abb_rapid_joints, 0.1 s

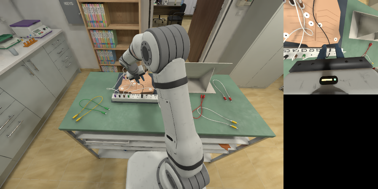R joints -25 29 99 -34 50 36, 615 156 164, 29 -34 -90, 14 -91 39, 28. Torso joints 541. Base. Head 0 48. Camera 3 150 690, 67 0 -74, 0 -100 0
MoveAbsJ [-25.2,29.0,99.0,-34.1,49.9,35.6], vmax, fine, tool0;
g_MoveTo 28.5;
Set_torso [540.5];
Set_base [0.0,0.0,0.0];
Set_head [-0.1,48.0];

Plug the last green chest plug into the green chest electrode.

MoveAbsJ [-24.6,28.2,101.1,-33.7,55.4,29.2], vmax, fine, tool0;
Set_base [0.2,0.0,0.0];
